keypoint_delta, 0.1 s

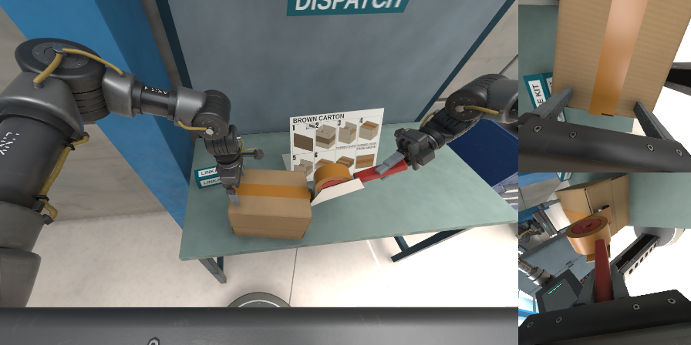R 347 421 334, -75 55 -38, 60 80 -4, 22. L -69 531 362, 11 99 -1, -6 0 -100, 110. Base. Head 0 52. Camera 1587, 0 78 62, 100 0 0

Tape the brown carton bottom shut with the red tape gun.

R487496502512516498485481499 L499505500503500495503500504 B500500500
